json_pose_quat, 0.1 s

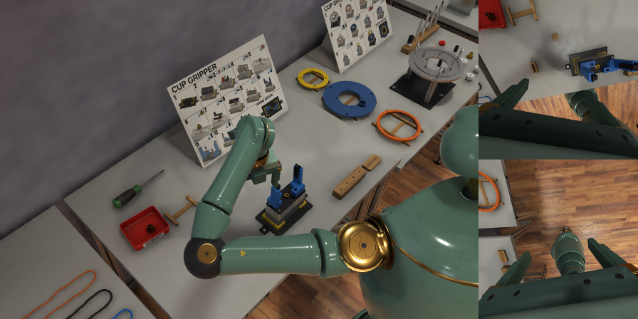R 330 -359 233, 0 0 -100, -77 -64 0, 110. L 342 386 242, 1 0 -100, 8 -100 0, 110. Base. Camera -325 598 1184, 62 -17 -76, -26 -97 0
{"right": {"position": [0.330, -0.359, 0.233], "rotation": [0.000, -0.907, 0.422, 0.002], "gripper": 0.110}, "left": {"position": [0.342, 0.386, 0.242], "rotation": [0.000, -0.999, -0.039, -0.003], "gripper": 0.110}, "base": [0.000, 0.000, 0.000]}

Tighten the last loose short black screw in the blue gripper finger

{"done": true}
